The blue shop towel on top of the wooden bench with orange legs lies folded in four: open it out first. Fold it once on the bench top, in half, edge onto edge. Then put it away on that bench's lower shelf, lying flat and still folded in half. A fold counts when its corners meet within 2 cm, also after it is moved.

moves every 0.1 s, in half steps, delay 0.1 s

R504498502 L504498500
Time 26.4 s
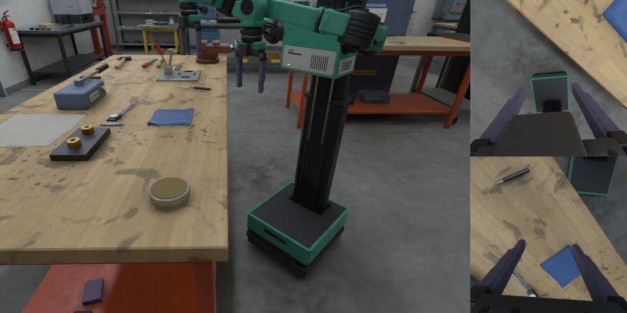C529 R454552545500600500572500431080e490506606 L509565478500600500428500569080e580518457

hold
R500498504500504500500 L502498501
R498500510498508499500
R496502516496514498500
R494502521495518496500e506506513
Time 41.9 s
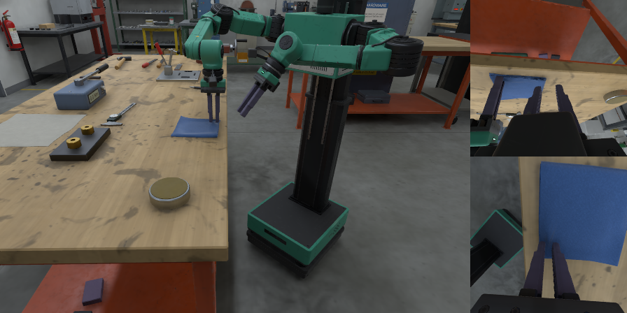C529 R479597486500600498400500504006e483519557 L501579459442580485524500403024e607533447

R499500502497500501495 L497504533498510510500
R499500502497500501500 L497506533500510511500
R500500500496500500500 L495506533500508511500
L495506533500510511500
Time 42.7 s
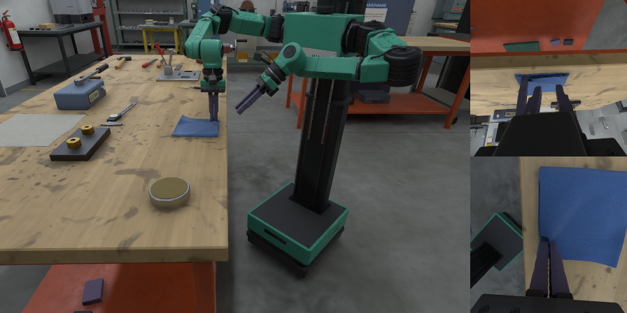C529 R478597486500600495400500504002e482519559 L499582473429570493510501401024e609539447

L495506533498510510500
R496498498 L494506532498508510500
R491494494502500501500 L492508529498508510500
R486488488 L487510527501508509500
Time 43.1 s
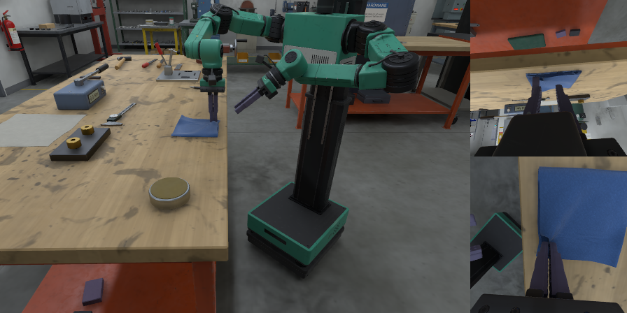C529 R478597486500600495400500504002e482519559 L497583479423564497504500400024e610543448

R480484481502500501500 L481512520500506506500
R477480478 L475514518500506504500
R476478475502500501500 L472514515500504504500
R475478477502500501500 L471516514500504504500
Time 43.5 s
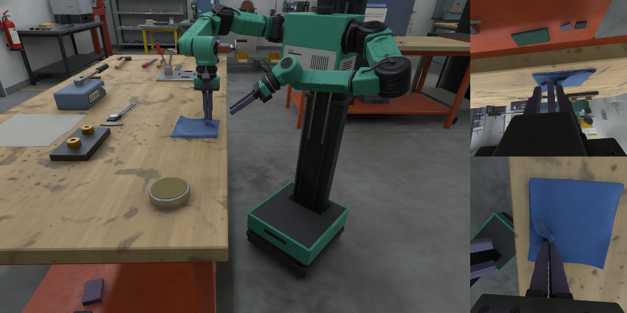C529 R473594482500600497400500504002e484519554 L492586483420561501499500400024e607547449

R477480478502500501500 L471516514
R476480479504500502500 L472514515500502504500
R478482480 L476512512500502504500
R484486485502500501500 L482510508
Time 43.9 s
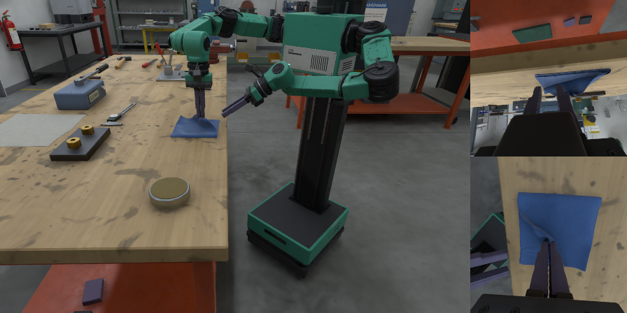C529 R468590477500600499400500504002e487521547 L487590486419559503497500400024e601550451

R492490493 L489506506499502502500
hold
R502496501 L501498503
hold
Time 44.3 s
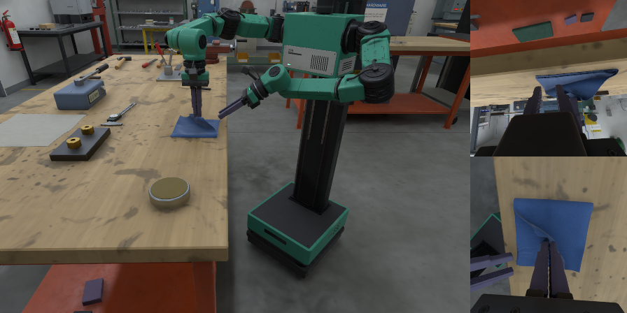C529 R466588474500600500400500504002e490522543 L483591487418558503496500400024e599552453

hold
hold
L499500502
L497502501
L495502502
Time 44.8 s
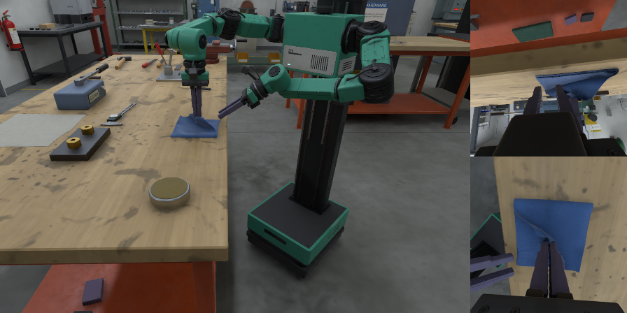C529 R466588474500600500400500504002e490522543 L483591487418558503496500400024e598552453

L493502501
L493504501
L493504501
L493502501
